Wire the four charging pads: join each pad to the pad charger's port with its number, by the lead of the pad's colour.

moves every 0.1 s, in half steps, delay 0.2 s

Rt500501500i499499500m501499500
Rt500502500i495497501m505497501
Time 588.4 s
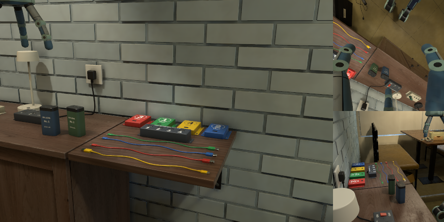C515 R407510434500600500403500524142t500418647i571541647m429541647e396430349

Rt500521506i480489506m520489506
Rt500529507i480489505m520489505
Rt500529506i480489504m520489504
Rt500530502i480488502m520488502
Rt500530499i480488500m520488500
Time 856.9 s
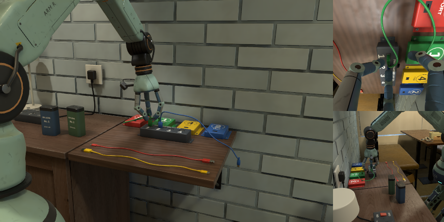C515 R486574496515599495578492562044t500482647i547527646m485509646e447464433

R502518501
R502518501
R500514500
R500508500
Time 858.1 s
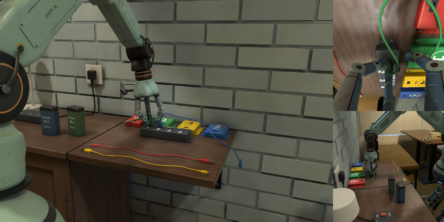C515 R486578496515599495578491562034t500484647i538522646m487508646e448466435

Ri490494500
Ri490494500
Ri490494500
Ri490494500
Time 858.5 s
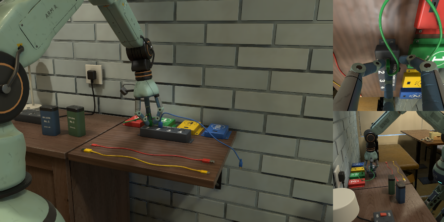C515 R486578496515599495578491562025t500484647i526515646m487508646e448466435

Ri490494500
Rt500504499i498499499m504497499
Rt500501500i497498500m499500500
Ri497498500
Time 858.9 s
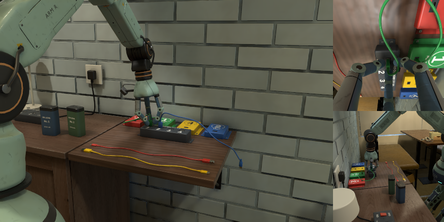C515 R486578496515599495578491562016t500485647i516509647m488507646e448466435

Rt500498501
Rt500499500m498501501
Rm498501501
hold
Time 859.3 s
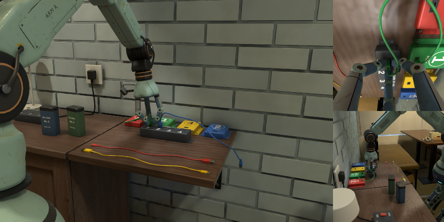C515 R486578496515599495578491562014t500485647i514508647m488507646e448466435

Rm498501501
hold
hold
Rm498501501
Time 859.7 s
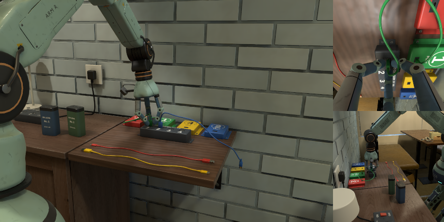C515 R486578496515599495578491562014t500485647i513507647m487508647e448466435

hold
hold
hold
hold
